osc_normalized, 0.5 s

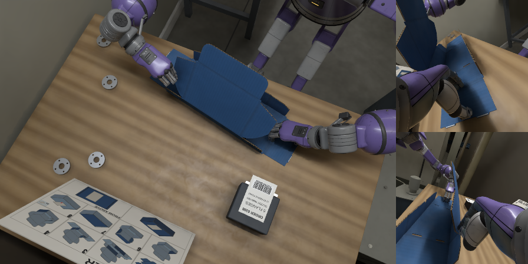R 508 -224 928, -13 37 -92, 21 92 34, 0, tips 21 44 80, 17 48 125, 6 44 75, -10 40 66. L 430 161 817, 1 0 -100, -16 99 0, 57, tips 15 -11 124, 21 -82 125, 4 -83 125, -12 -83 122. Base. Camera 818 95 1792, -23 -17 -96, -58 82 -1

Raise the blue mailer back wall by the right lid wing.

[-0.233, -0.001, -0.078, -0.079, -0.135, -0.062, 1.00, 0.000, 0.000, 0.000, 0.000, 0.000, 0.000, 0.000, 0.000, 0.000, 0.000, 0.000, 0.000, 0.000, 0.000, 0.000, 0.000, 0.000, 0.000, 0.11, 0.000, 0.000, 0.000, 0.000, 0.000, 0.000, 0.000, 0.007, 0.000, 0.000, 0.000, 0.000, 0.000, 0.000, 0.000]
